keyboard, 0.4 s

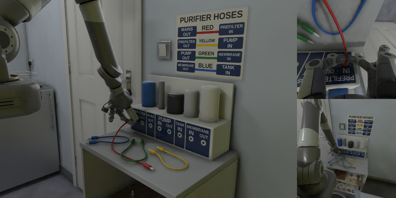R -93 336 1048, 23 91 34, -70 -9 71, 0, tips 0 -14 158, 30 104 173, 0 9 161, -30 103 174. Camera 394, 0 21 98, 100 0 0

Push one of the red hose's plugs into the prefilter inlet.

> a3 f1 s2
